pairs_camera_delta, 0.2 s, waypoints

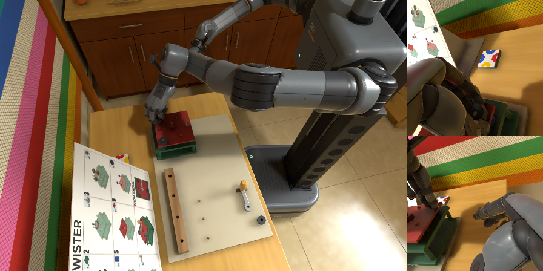R -66 -219 994, 11 99 7, -99 12 -7, 96, tips 17 -13 122, 29 106 123, 6 107 125, -18 107 121. L -164 -73 897, -2 55 84, 50 -72 48, 19, tips 16 -29 124, 25 -64 124, 6 -64 124, -13 -42 56. Base. Camera 827, 2 -55 -84

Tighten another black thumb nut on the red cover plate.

R: position x=+0 y=+0 z=+0 rotation rx=+0.1 ry=+0.0 rz=+0.0 thumb thumb_x=+0 thumb_y=+0 thumb_z=+0 | L: position x=+0 y=+0 z=-1 rotation rx=-0.5 ry=+11.3 rz=+17.1 grip=-15 thumb thumb_x=+2 thumb_y=-16 thumb_z=-5 index index_x=-1 index_y=+8 index_z=-2 middle middle_x=+0 middle_y=+7 middle_z=-3 ring ring_x=+0 ring_y=+0 ring_z=+0 | base forward=+0 left=+0 turn_left=+0.0
